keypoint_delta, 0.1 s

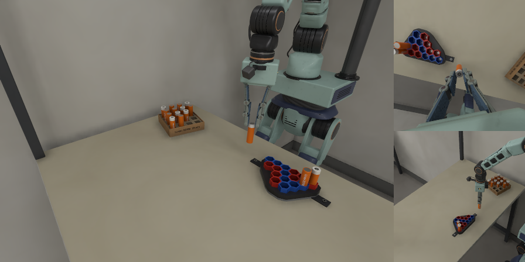R 174 323 637, -1 100 0, -94 -1 34, 20. Base. Camera 462, 0 50 87, 100 0 0

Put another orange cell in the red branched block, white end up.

R540501450493500503509500497
